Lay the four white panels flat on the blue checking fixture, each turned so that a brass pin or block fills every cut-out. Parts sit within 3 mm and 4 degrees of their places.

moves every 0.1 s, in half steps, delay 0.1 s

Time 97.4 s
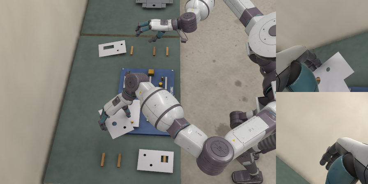C553 R498816575431571512428431494064t521511653i530598655m506594655e614802671 L462831458502600492592502539105t521506653i530380654m506379654e561788384

R518452429487482554500t500510500i500495500m500497500e482532495 L523438597504556499500m500501500e496484512
R525454429486478552500t500510500i500496500e482540495 L523444597504556499500t500491501i500506501m500502500e493490514
R531454427485472553500t500501500i500496500m500498500e485542495 L521444598506558498500e490488518
R535456426485470550500t500499500i500499500m500499500 L521446598506558498500t500493501i500506501m500502500e487490523
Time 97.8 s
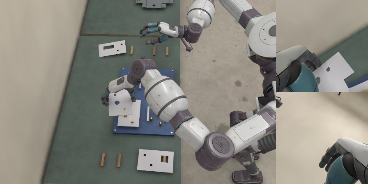C553 R502803558407537492464407495045t521524653i530589655m506590655e610811669 L468817481499600494600501493106t521505653i530380654m506379654e560783388

R538458430486470545500t500501500 L523446597506556498500i500505501e483492528
R532464431488470539500i500500499 L524450594506556498500t500494501m500501500e479496533
R522474438489474531500t501508499i500496499m500498499 L521450594505558497500e476496540
R512484449493482522500t500503500i500501500m500501500 L520454592503558498500t500495501i499504501e471498548
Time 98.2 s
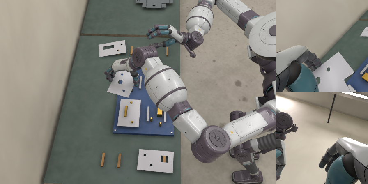C553 R508794545404511474489401498044t521524653i530588654m506589654e606816667 L472807498497600496591501458106t521506653i530380654m506379654e557781393

R504488466495488515500i500501500m500501500 L519458591503558498500e469504551
R500494481 L518460586505558497500e467510555
R499498491 L517464577504556495500t500493502i500505501e467508560
R501498497 L515468567502554496500t500492502i500506501m500502500e470506560
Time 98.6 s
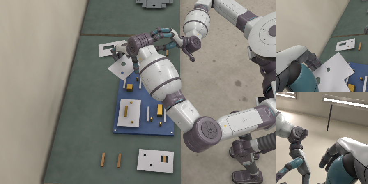C553 R509792538406503467497400500042t522527653i530589654m506590654e600819664 L477797519498600499562500421106t521506653i530379655m506378654e549781407

L512476554502550496500t500491502
L507482541503540498500t500488501i500508501m500503500
L505488526503528498500t500487502i500509502m500504501
L503494512501516497500t500486502i500510502
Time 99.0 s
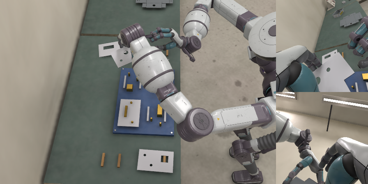C553 R509792538406503467497400500042t521527653i530589654m506590654e600819664 L479793527499600500537500407105t521505653i530380655m506379654e545783415

Lt500488502i500510501
Lt501487502m500504500
hold
hold
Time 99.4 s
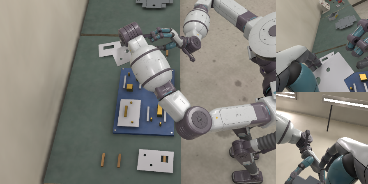C553 R509792538406502467497400500042t521527653i530589654m506590654e600819664 L480793528500600500533500406105t521505653i530380654m506379655e544784418

R494502494t500501500i500501500
R488502489t500505499i500499500m500499500
R475504480501500497500t500501500i500500501
R463504476501502494500t500502500i500499500
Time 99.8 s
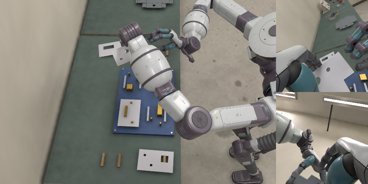C553 R508792536406503467497400500039t522529653i530589654m506589654e599819663 L480793528500600500533500406105t521505653i530380654m506379655e544784418

R452506471t500498500e457496471 Lt500488502i499508502
R446506473501500497500t500501500i500498500m500499500e458496468 Lm500503500
R449504476t500504500i500495500m500495500e464500474
R455502482t500508500i500492500m500492500e470502476 Lt500487502i500510501
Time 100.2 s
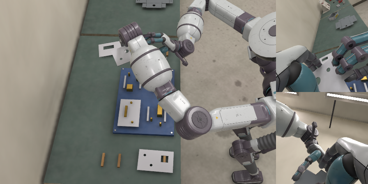C553 R497794531406506467494400500038t522529653i530587655m506588654e590819658 L479793528500600500533500406105t521505654i530380655m506379655e544784418

R468502488t500510500i500490500m500490500 Lt500486502m500504500
R481500493t500504500i500495500m500495500
R492500498t500503500i500496500m500495500
Rm500499500
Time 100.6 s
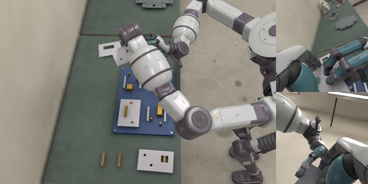C553 R491794529406506467494400500020t522537653i530578655m506579654e586819654 L479793528500600500533500406105t521505654i530380655m506379655e544784418

Rt500507498i500495499m500498499
Rt500502500i500498500m500498500
Rt500503500i500496500m500496500
Rt500501501i500497501
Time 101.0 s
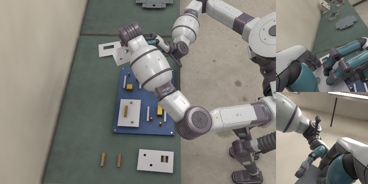C553 R491794529406506467494400500014t522541653i530575654m506576654e585819654 L479793528500600500533500406105t521505654i530380655m506379655e544784418

Rt500503500i500496500m500496500
Rt500504500i500495500m500496500
Rt500504500i500494500m500496500
Rt500504500i500495500m500495500
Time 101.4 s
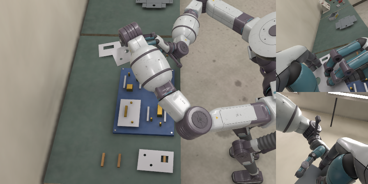C553 R491794529406506467494400500006t522544653i530570655m506571654e585819654 L479793528500600500533500406105t521505654i530380655m506379655e544784418

Rt500504500i500495500m500495500
Rt499499500m500495500
Rt500504498i500496498m500500499
Rt501512496i500492496m500499498
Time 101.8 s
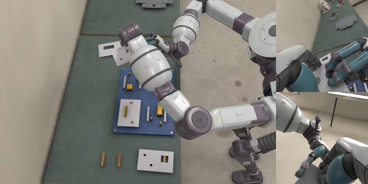C553 R491794529406506467494400500000t522545653i530565655m506566655e585819654 L479793528500600500533500406105t521505653i530380655m506379655e544784418

Rt502520493i499489495m500497497
Rt502519493i499488495
Lt501490501i500507501m500503500
Rt502517494i500487495m501496498 Lt500497501i500502501m500501500
L500500500499500503500t500501500i500499500m500499500
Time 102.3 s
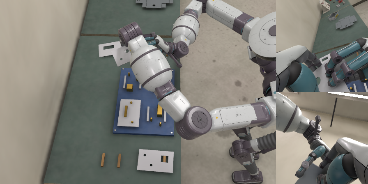C553 R491794529406506467494400500000t522548652i529565654m506566653e585820654 L480793528500600500533500406105t521505653i530380654m506379655e544783418

L500490500
L500476500500500500500i500499500m500499500
L500458500t500501500m500499500
L500450500t500503500i500497500m500496500
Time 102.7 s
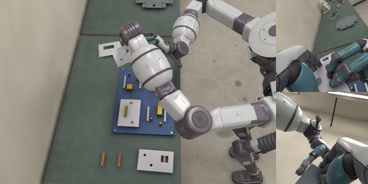C553 R491794528406506467494400500000t522548652i530564654m506567653e585820654 L479790528499600500533500406108t521507653i530378654m506378655e544782419

R500500500494498499500 L501456502500498500500t500506499i500496500m500493500e504472514
R500500500488496496500 L501470502500496500500t500505499i500496500m500493500e505474508
R498500501477492491500 L501474497500490500500i500495499
R498500504467488486500e496518493 L501474494500486500500
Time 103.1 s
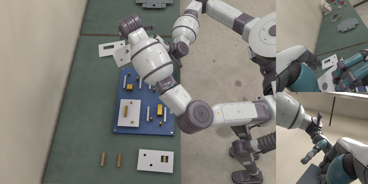C553 R491794529406506465493400504000t522548652i530565654m507567653e585820653 L480782528500600500534500406119t521512652i530374654m506372655e545777421

R498500504454484477500 L504470492498480501500
R499498506443480471500e495526496 L507470493498476501500t500501500
R497498507434476462500 L509474492498470501500
R494498509430474455500e500518500 L511480491499466503500
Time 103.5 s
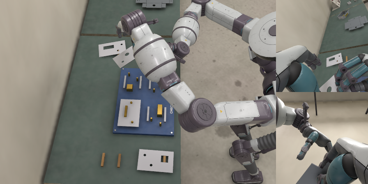C553 R491794529412507453475409533000t522548652i530565654m507567653e584825652 L480776527500600499547500412119t521514652i530370654m506370655e547772420

R494498509431474450500e504506502 L512488490499466503500
R496502508435474445500e509500506 L512494490498466501500
R494512506438474438500e513498513 L513504491498466501500
R494524506441474436500e514522507 L514516496498466501500
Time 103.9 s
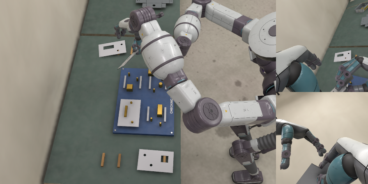C553 R490794529426508433439450561000t522548652i530565654m507567653e585828653 L482773525499600499567499426119t521514652i530370654m506370655e551767416

R493536507446474433500e516542506 L514530496498466501500
R493546507451474429500e519524511 L514538496498466501500e506502487
R494552506458474429500e521492517 L512552497498468501500e493522490
R493550504467474431500e519474518 L512556500498470501500
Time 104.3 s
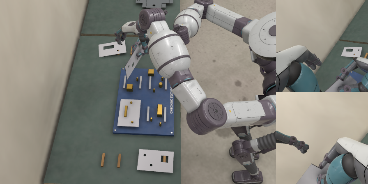C553 R489801530445508417418511555000t522548652i530565654m507567653e589833655 L485779524499600497584499445119t521514652i530370654m506370655e554765413

R493550504471476430500e509482511 L511560502498470501500
R496548505476478430500e493516493 L511562502498470501500
R496550505480478429500e481538479 L511564502498470501500
R492550503482474426500e467526469 L509566503498470501500
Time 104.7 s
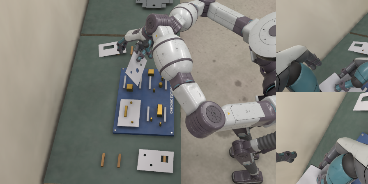C553 R489811530464509407429562534000t522548652i530564654m507567653e590833656 L488791524499600497594500466119t521514652i530370654m506370655e553768412

R492544503486474423500 L509568503498470501500
R494534502491476427500t503517494m500494498 L507562503497472499500
R496522501495478434500 L505550504498474501500
R496512501500482445500 L505538504498478501500
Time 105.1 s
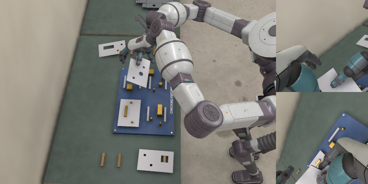C553 R489820531485510402468593515000t522548652i530564654m506567653e583836650 L489805524499600496599500487119t521514652i530370654m506370655e551769413

R497506499502486460500 L507528503498484501500
R497504499502490475500 L503516501498490501500
R499502498502494484500 L503510501498494501500
R498502501502496492500
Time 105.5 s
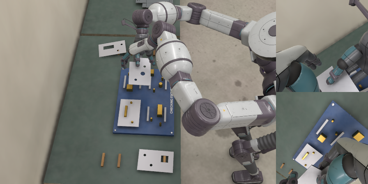C553 R489822531499511401497599512000t522548652i530564654m506567654e575834642 L490811525499600495600501499119t521514652i530370654m506370655e550770416

R500500500 L501502502
R500500500
hold
hold
